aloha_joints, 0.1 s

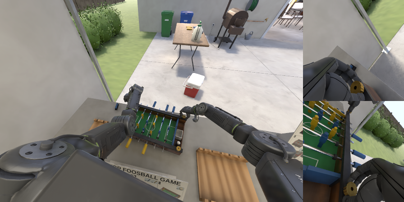R joints 64 17 -95 50 106 -35 -46, 604 -45 101, 0 -1 -100, 44 90 -1, 22, tips 12 20 105, 21 54 106, 5 54 105, -8 34 55, -18 33 50. L joints 40 2 20 49 -47 -76 75, 589 405 103, 0 0 -100, -7 -100 0, 19, tips 13 -22 105, 20 -54 105, 5 -54 105, -8 -34 55, -18 -33 50. Torso joints 860. Base. Camera 129 30 747, 62 24 -75, 36 -93 0
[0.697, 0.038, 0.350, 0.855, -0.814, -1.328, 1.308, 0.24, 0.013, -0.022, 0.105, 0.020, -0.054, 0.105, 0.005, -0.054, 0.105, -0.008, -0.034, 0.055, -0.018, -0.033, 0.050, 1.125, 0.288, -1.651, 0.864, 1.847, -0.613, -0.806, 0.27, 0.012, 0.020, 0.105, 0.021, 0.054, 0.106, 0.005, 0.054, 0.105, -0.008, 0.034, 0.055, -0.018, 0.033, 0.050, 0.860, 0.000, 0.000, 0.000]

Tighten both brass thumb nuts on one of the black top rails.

[0.665, 0.037, 0.345, 0.908, -0.785, -1.304, 1.230, 0.04, 0.014, -0.036, 0.102, 0.019, -0.047, 0.104, 0.005, -0.051, 0.104, -0.008, -0.034, 0.052, -0.018, -0.033, 0.048, 1.245, 0.329, -1.930, 1.079, 1.389, -0.381, 0.132, 0.05, 0.013, 0.032, 0.102, 0.020, 0.051, 0.104, 0.005, 0.047, 0.103, -0.008, 0.034, 0.053, -0.018, 0.034, 0.049, 0.860, 0.000, 0.000, 0.000]
